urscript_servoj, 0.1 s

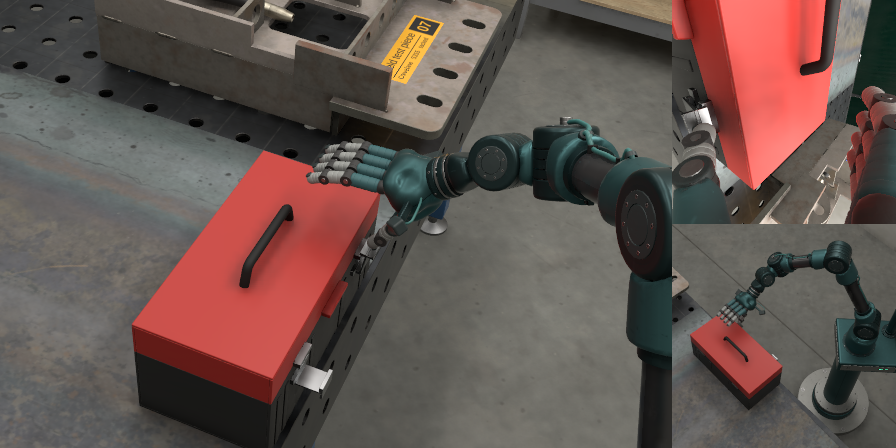R joints 103 24 102 -44 15 -32, 95 -651 216, 56 -55 -62, 44 -43 79, 126, tips 0 -75 145, 35 74 147, 12 74 147, -12 74 147, -35 74 147. Camera 584 232 1120, -34 -64 -69, -92 39 9
servoj([1.8039, 0.4198, 1.7858, -0.7650, 0.2577, -0.5529])
rq_move(0)
set_thumb([0.000, -0.075, 0.145])
set_index([0.035, 0.074, 0.147])
set_middle([0.012, 0.074, 0.147])
set_ring([-0.012, 0.074, 0.147])
set_little([-0.035, 0.074, 0.147])

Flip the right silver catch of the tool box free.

servoj([1.8286, 0.4233, 1.8374, -0.7813, 0.2163, -0.6013])
set_thumb([0.000, -0.076, 0.145])
